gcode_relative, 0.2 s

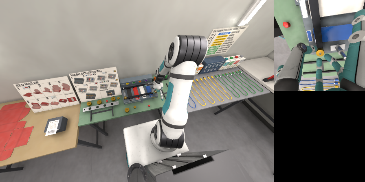R 485 -149 84, 0 0 -100, 47 -88 0, 32, tips 0 -23 146, 113 -37 129, 14 20 146, -15 19 147, -113 -37 129. Base. Head -14 54. Camera 13 168 837, 56 -14 -81, -25 -97 0

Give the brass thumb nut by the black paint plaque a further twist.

G91 G1 X0.7 Y0.2 Z-3.1 A0.0 B0.0 C0.3 S31.9
